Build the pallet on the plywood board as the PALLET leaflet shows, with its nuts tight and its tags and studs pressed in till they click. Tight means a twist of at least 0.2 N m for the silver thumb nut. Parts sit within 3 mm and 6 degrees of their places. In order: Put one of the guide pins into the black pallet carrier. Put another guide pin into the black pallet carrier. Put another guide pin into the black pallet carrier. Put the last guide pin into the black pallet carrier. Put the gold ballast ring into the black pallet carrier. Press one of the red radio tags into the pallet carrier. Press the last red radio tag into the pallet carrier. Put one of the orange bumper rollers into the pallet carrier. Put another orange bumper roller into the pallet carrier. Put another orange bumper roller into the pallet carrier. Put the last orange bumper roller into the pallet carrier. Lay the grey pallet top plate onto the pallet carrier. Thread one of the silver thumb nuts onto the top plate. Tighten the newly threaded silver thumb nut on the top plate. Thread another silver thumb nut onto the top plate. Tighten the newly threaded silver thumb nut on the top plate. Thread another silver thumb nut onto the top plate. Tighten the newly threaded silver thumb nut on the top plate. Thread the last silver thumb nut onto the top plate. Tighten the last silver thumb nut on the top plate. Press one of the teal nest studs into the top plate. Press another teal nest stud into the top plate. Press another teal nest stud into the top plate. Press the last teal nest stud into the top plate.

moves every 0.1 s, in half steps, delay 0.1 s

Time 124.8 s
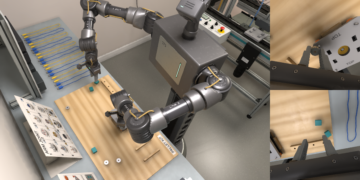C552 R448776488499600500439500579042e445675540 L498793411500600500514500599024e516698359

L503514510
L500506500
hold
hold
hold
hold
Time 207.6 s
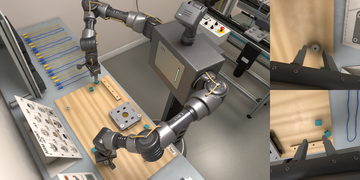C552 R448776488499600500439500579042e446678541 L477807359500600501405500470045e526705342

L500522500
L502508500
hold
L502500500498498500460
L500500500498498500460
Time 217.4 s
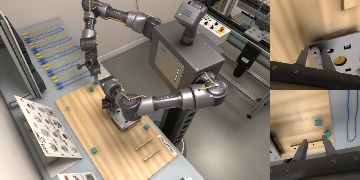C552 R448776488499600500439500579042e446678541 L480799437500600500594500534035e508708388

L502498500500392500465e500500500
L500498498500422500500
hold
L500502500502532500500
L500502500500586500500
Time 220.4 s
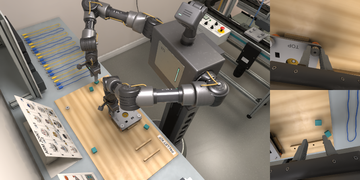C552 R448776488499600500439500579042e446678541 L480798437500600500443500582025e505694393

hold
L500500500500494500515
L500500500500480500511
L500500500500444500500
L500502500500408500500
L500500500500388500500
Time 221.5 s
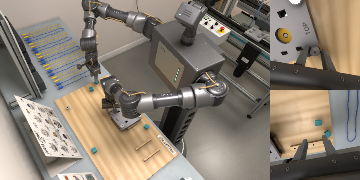C552 R448776488499600500439500579042e446678542 L480798437500600500405500470036e507706389

L500500500500384500500e504516497
L500500500500384500500e500500500
L500500500498386500500e500498502
L502500500498386500500e500502502
L502500500500384500500e500498498
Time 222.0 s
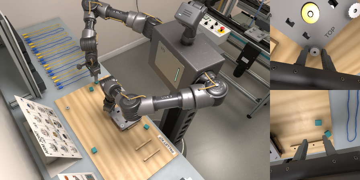C552 R448776488499600500439500579042e446678541 L480799437500600500476500403036e508708389

L500500500500384500500e500500500
L500500498500386500500e500496498
L500500500500384500500e500500500
L500498500500386500500e500500500
L500498502500384500500e499500504
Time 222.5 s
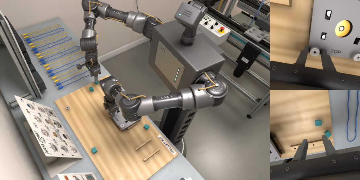C552 R448776488499600500439500579042e446678541 L480799437500600500562500422036e508708388

L500500500500384500500e500502500
L500500500500384500500e500498500
L502500498500384500500e500500500
L502500500500384500500e500500500
L502500500500384500500e500500500
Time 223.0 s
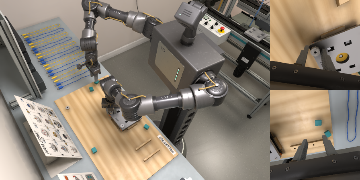C552 R448776488499600500439500579042e446678541 L480798437500600500599500512036e508708388

L500498500500392500464e500500500
L500500500500424500500
hold
L500500500500532500500
L500500500500584500500
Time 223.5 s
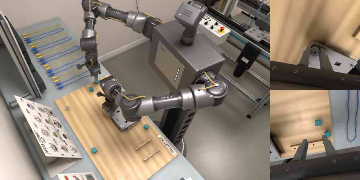C552 R448776488499600500439500579042e446678541 L480798437500600500566500575025e508708388

L500500500500614500500e493466505
L500500500500618500500
L500500500500620500500
L500500498500618500500e495482507
L500500498498620500500e499494504
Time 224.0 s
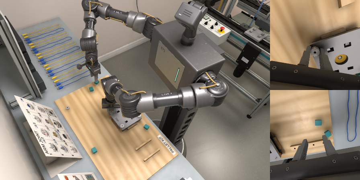C552 R448776488499600500439500579042e446678541 L480799437500600501599500487025e506701390

L500500498498620500500e500498502
L500500498500618500500e500500500
L500500500500620500500e499498504
L500500500500620500500e499498504
L500500500500618500500e499500504
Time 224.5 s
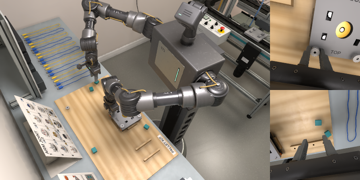C552 R448776488499600500439500579042e446678542 L480799437500600500547500412025e506700390

L500500500500618500500e502506498
L498500500500620500500e500502502
L498500500500618502500e498498502
L498500500500618502500e498500502
L500500500500618502500e500500498
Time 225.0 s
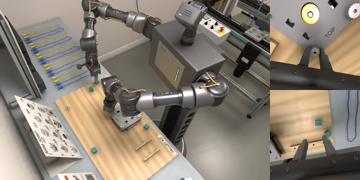C552 R448776488499600500439499579042e446678541 L480799437500600500439500421025e506700390

L500500500500620500500e500500500
L500500500500620500500e502502498
L500500500500620500500e499498504
L500500500500620500500e499496504
L500500500500618502500
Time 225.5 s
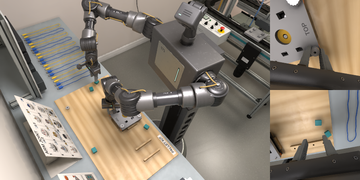C552 R448776488499600500439500579042e446678542 L480799437500600500401500513025e506700391

L500500500500618500500
L500500500500612500500
L500500500500572500500
L500500500500532500500
hold
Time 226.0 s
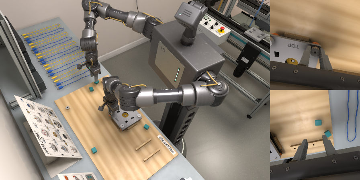C552 R448776488499600500439500579042e446678542 L480799437500600500442500582025e505695393

hold
L500500500500492500514
L500500500500480500511
L500500500500444500500
L500500500500408500500
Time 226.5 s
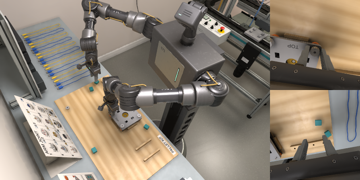C552 R448776488499600500439500579042e446678542 L480799437500600500437500577035e505696392

L500500500500388500500
L502500500500384500500
L502500500500384500500
L500500500500384500500
L500500500500384500500
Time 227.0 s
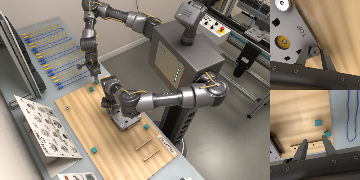C552 R448776488499600500439500579042e446678542 L480799437500600500400500491036e507704389

L500500500500384500500
L500500498500384500500e504516497
L502500500500384500500e498498502
L500500500498384500500
L500500502500384500500e500500500
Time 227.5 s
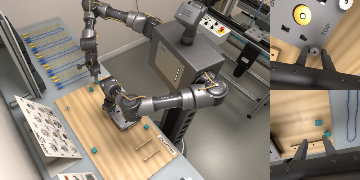C552 R448776488499600500439500579042e446678541 L480799437500600500456500410036e508708388

L500500500500384500500e498496502
L502498498500386500500e500498498
L500498500500384500500e500500500
L500500500500384500500e500498500
L500500500500384500500e500498500
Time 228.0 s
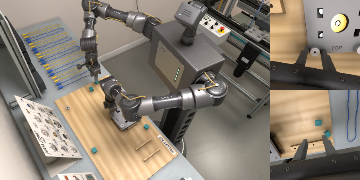C552 R448776488499600500439500579042e446678542 L480799437500600500554500416036e508708388

L500500500500384500500e500498500
L500500500500384500500e500504502
L500500500500384500500e500500502
L502500500500382500500e500504502
L502500500500384500500e500498500
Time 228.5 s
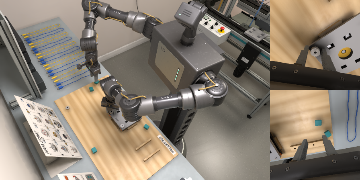C552 R448776488499600500439500579042e446678542 L479799437499600500600500502036e508708388

L502500500500384500500e500498500
L500498500500390500465e500500500
L500498500502422500500
hold
L502500498500532498500
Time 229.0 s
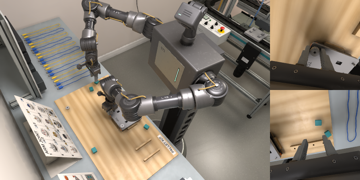C552 R448776488499600500439500579042e446678542 L480799437499600500567500574025e508709388

L502500500500586500500
L500500500500614500500e491464509
L500500500500618500500
L500500498500620500500
L500500498500620500500e497480505
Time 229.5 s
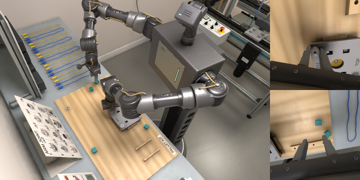C552 R448776488499600500439499579042e446678541 L480799437500600501600500508024e506701390

L500500498498618500500e500494502
L500500498498618502500e499500504
L500500498500618502500e500500498
L498500498500620500500e500500500
L498500500500620500500e502500498
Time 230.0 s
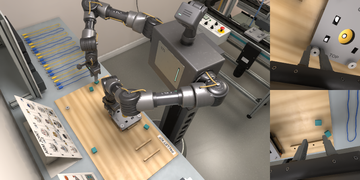C552 R448776488499600500439500579042e446678541 L480799437500600500557500418024e506701390

L498500500500620500500e500500502
L498500500500620500500e500500502
L498500500500618500500e502498498
L498500500500618502500e500500498
L498500500500620502500e500504498
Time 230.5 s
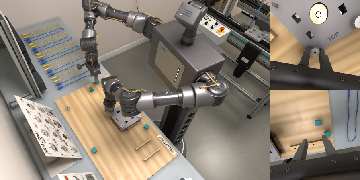C552 R448776488499600500439499579042e446678541 L480799437500600500457500410024e506701390

L498500500500618500500e502500498
L498500502500618500500e500498502
L498500502500620500500e500500502
L500500502500620500500e500498500
L500500502500618500500e500498500
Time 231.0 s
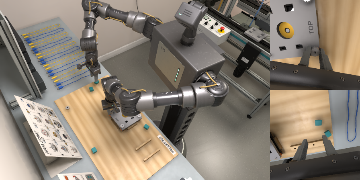C552 R448776488499600500439500579042e446678541 L480799437500600500402500482024e506701390

L500500502500618500500
L500500502500620500500
L500500502500612500500
L500500500500574500500
L500500500500530500500
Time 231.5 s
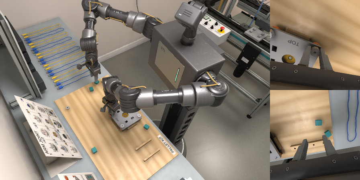C552 R448776488499600500439499579042e446678541 L480799437500600500439500579024e505695393

hold
hold
L500500500500492500514
L500500500500480500512
L500500500500444500500
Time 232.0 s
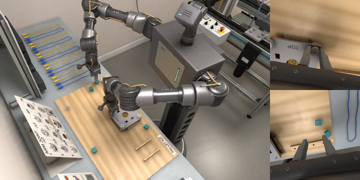C552 R448776488499600500439500579042e446678542 L480799437500600500441500581025e505695393

L500500500500408500500
L502500500500388500500
L502500500500384500500
L500500500500384500500
L500500500500384500500
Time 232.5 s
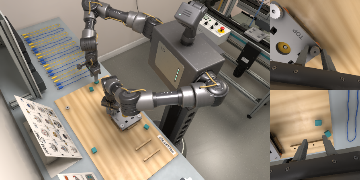C552 R448776488499600500439500579042e446678542 L480799437500600500401500511036e507703390

L500500500500384500500
L500500500500384500500
L500500498500384500500e503514495
L502500500500386500500e500496498
L502500500498386500500
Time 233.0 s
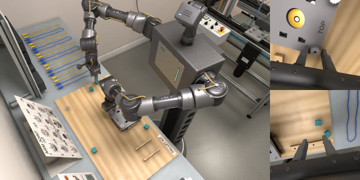C552 R448776488499600500439500579042e446678542 L480799437500600501439501421036e508708388

L500500502500384500500e500498500
L500500500500382500500e500494498
L500498498500384500500
L500498500500384500500e500500500
L502500500500384500500e498498502
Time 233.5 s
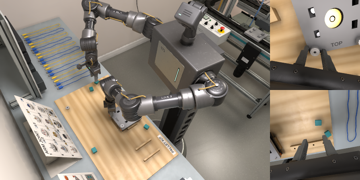C552 R448776488499600500439500579042e446678542 L480799437500600501536500407036e508709388

L500500500500384500500e498496502
L500500500500384500500e500500500
L500500500500384500500e500502502
L502500500500384500500e500498500
L502500500500384500500e500498500
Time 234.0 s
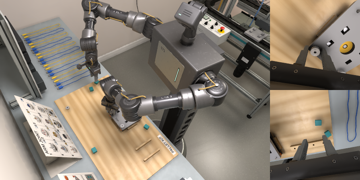C552 R448776488499600500439500579042e446678542 L480799437500600500596500472036e508708388

L500500500500384500500e499500504
L500498500500384500500e500498500
L500500500500390498464e502502500
L500500500500420500500
L500500500500466500500
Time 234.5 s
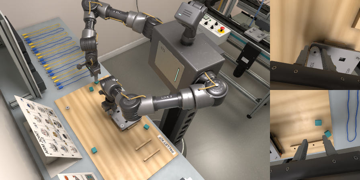C552 R448776488499600500439500579042e446678542 L480799437500600500570500572036e508709389

L502500500500532500500
L502500500500586500500
L502500500500614500500e493466505
L502500498500620500500
L500500498500620500500
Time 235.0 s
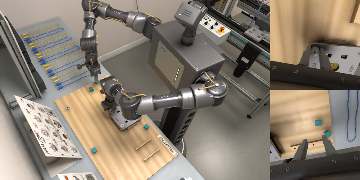C552 R448776488499600500439500579042e446678542 L480799437500600500592500538025e507705389

L500500498500618500500e495480507
L500500498500618500500e497492505
L500500498500618500500e498500502
L500500498500620500500e498502502
L500500498500618500500e500502500
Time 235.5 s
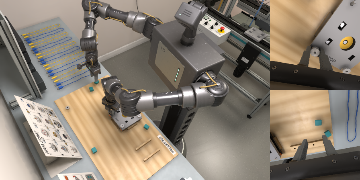C552 R448776488499600500439500579042e446678542 L480799437500600501573500431025e506701390

L498500500500620500500e500500502
L498500500498620500500e501500504
L498500500500620502500e498500502
L498500500500620502500e498498502
L498500500500618502500e498500502
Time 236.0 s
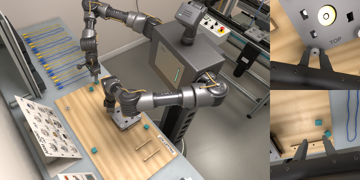C552 R448776488499600500439499579042e446678542 L480799437500600500476500403025e506701390

L498500500500618500500e500504502
L498500500500620500500e502500498
L498500502500620502500e500498500
L498500502500618502500e500502500
L500500502500620500500e500498502
